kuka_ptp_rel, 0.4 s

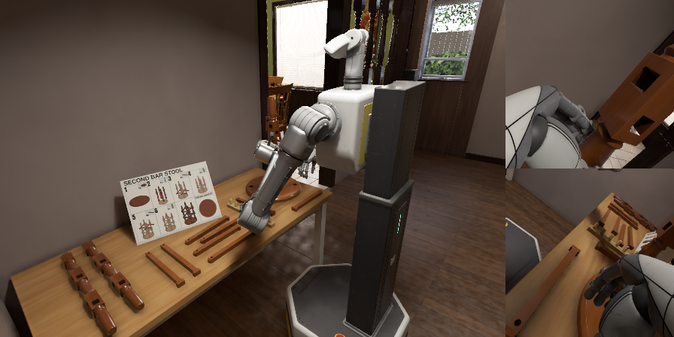R joints -2 33 -3 124 71 -97 -58, 408 -293 714, 0 0 -100, 2 100 0, 62, tips 12 12 134, 25 90 135, 7 90 135, -11 91 132. L joints 18 26 -51 128 6 -40 106, 492 -82 927, -1 -96 -26, -100 1 0, 28, tips 15 -26 134, 25 -69 135, 7 -71 134, -11 -71 131. Torso joints 672. Base. Camera -435 1038 1411, 64 -66 -39, -73 -68 -4

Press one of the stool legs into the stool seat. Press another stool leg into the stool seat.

R: GRIP(62.1)
L: PTP_REL {A1 -0.29, A2 -0.10, A3 -0.04, A4 -0.54, A5 -0.06, A6 0.63, A7 -0.28}
L: GRIP(13.1)
